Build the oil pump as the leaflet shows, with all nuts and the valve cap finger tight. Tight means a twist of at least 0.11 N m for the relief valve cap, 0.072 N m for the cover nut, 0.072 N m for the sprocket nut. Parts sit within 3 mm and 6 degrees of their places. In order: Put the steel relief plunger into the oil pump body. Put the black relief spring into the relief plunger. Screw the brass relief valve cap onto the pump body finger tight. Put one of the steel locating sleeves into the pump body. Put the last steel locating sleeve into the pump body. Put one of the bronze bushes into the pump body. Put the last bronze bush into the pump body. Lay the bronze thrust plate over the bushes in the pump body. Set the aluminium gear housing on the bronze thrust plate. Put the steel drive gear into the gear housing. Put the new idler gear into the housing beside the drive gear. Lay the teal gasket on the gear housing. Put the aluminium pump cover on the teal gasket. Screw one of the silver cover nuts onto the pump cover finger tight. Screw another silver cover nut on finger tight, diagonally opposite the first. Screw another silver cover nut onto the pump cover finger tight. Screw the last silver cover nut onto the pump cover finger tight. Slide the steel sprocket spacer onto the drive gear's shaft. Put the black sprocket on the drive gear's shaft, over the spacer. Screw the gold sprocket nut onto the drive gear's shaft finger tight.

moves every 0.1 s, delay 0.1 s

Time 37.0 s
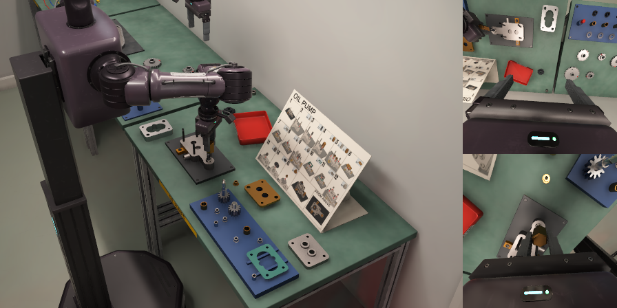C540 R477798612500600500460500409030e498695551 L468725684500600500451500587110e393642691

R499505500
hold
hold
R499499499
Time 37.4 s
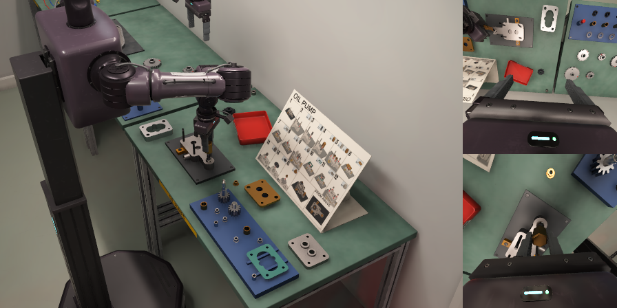C540 R476800613500600500461500408030e498696551 L468725684500600500451500587110e393642691

hold
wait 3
R500500498
hold
hold
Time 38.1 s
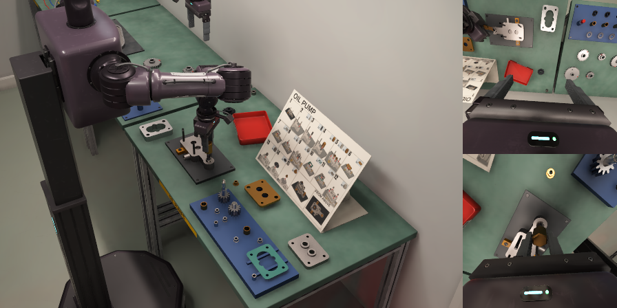C540 R476800613500600500461500408030e498696551 L468725684500600500451500587110e393642691

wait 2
R499500499
R499502499
R499503499
R499504499
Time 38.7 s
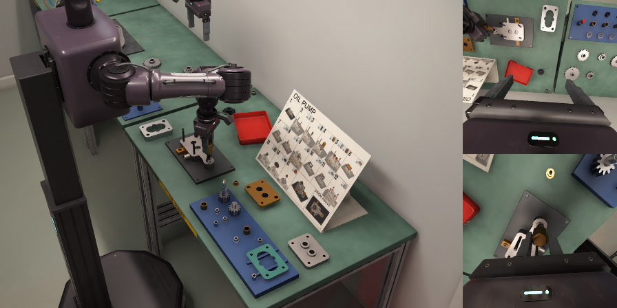C540 R476801612500600500461500408030e498696551 L468725684500600500451500587110e393642691

R499505499
R499505499
R499504500
R499504500
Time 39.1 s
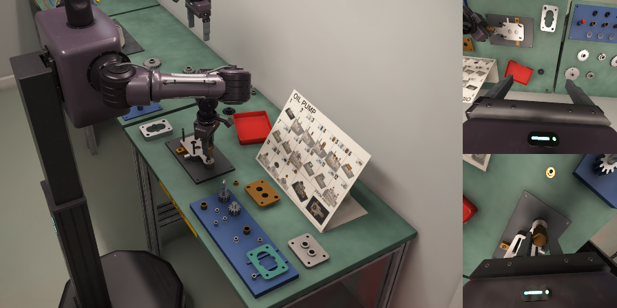C540 R476804612500600500461500408030e498697552 L468725684500600500451500587110e393642691

R499505499
R499505499500500499500
R500504499
R500504499
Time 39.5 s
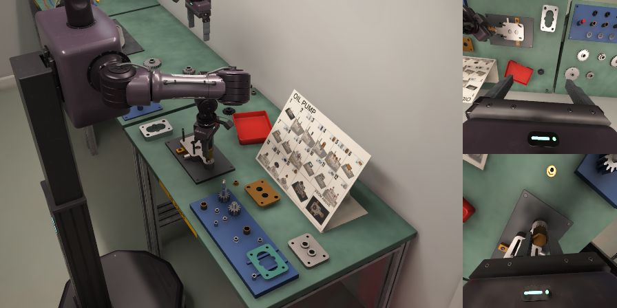C540 R476806613501600500461500408030e497699553 L468725684500600500451500587110e393642691

R499505499
R499505499
R499505499
R499504499
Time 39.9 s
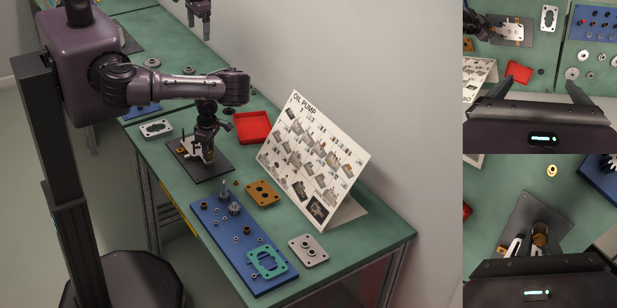C540 R476809612501600500461500408030e497700553 L468725684500600500451500587110e393642691

R499502499
hold
hold
R499501500500525500500
R500501500500550500500
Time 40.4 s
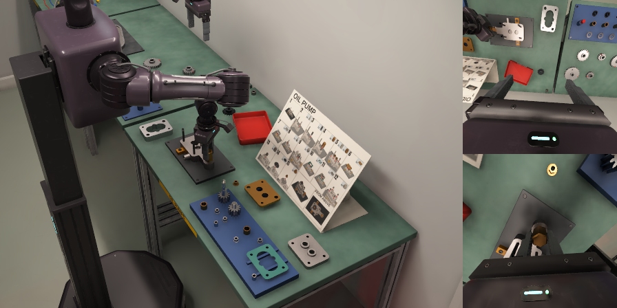C540 R476809612501600500456500410030e497702553 L468725684500600500451500587110e393642691

R500501500500558500500
R500501500501559500500
R500501500501559500500
R500501500501559500500
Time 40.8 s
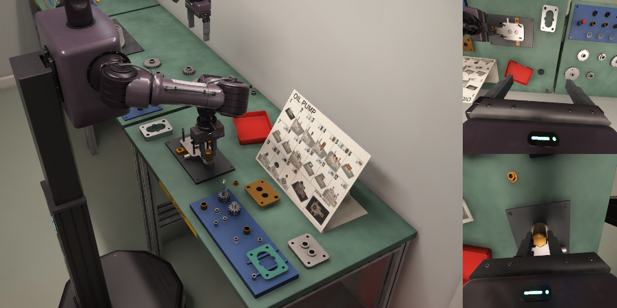C540 R476809613501600500403500476030e496709549 L468725684500600500451500587110e393642691

R500501499501559500500
R500501499501559500500
R500501499500559500500e497511497
R500501499500559500500e499504500
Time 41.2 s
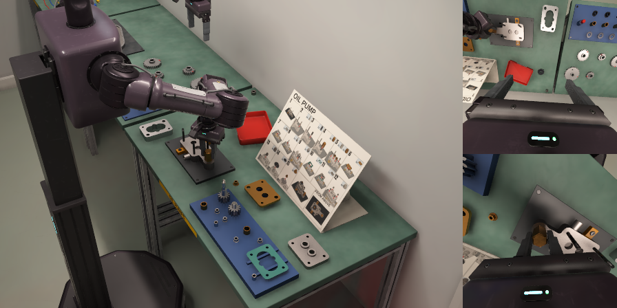C540 R477809613501600500414501551030e495714546 L468725684500600500451500587110e393642691

R500501499501559500500e499502500
R500501499501559500500e498504500
R500501499501559500500e499502499
R499501499501559500500e500501499
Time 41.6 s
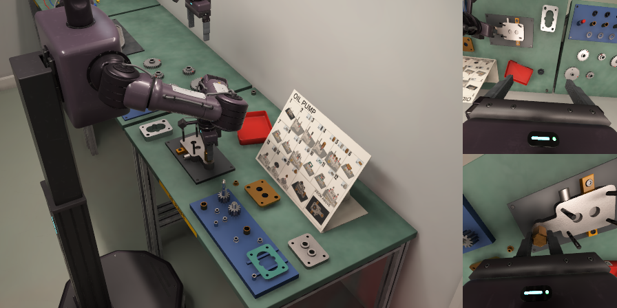C540 R477810612501600500498500600030e494715546 L468725684500600500451500587110e393642691

R499501499501560500500e500500500
R499501499501559500500e500501498
R499501499501559500500e500501499
R499501499501559500500e499503499
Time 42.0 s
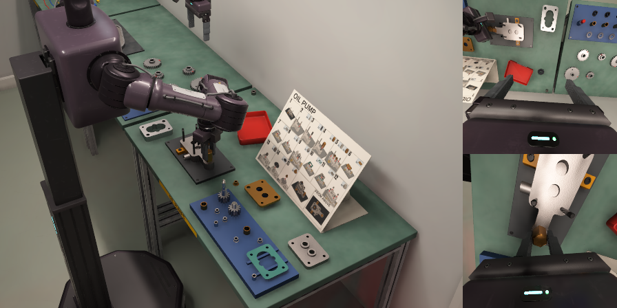C540 R477810612500600499577500564030e494715546 L468725684500600500451500587110e393642691

R499501499501559500500e500500500
R499501499501559499500e500500501
R499501499500559499500e500500502
R499501500500558500500
